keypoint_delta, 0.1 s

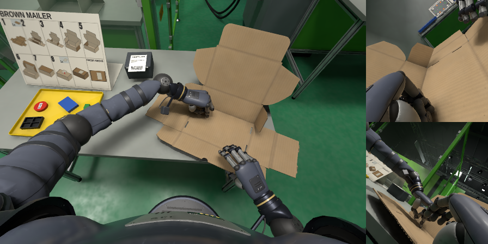R 140 524 172, -37 63 68, -30 -77 56, 64, tips 16 5 124, 21 84 125, 4 85 125, -13 85 122, -27 84 111. L 96 560 380, 38 92 -5, -91 39 14, 0, tips 21 -44 80, 17 -50 125, 6 -44 74, -10 -40 66, -22 -39 60. Camera 1375, 0 85 53, 100 0 0

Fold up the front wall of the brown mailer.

R504481512495491502502516487t499505500i500500500m500500500r500501500l499504499 L501510500496501497496501497t501500500i500503500m500500500r500500500l500500501
